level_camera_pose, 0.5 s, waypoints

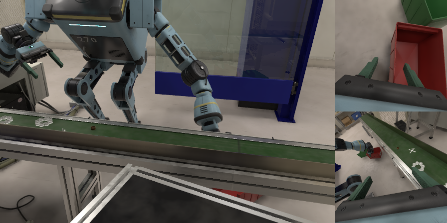R -475 345 1061, 71 60 -37, -54 12 -83, 110. L 290 787 1028, 43 87 24, 52 -2 -85, 70. Camera 912, 1 44 90, 100 -2 0
R381586515571560463446512417110 L572697507543587524552498415070

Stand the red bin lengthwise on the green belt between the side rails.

L573704507544587524552498414070
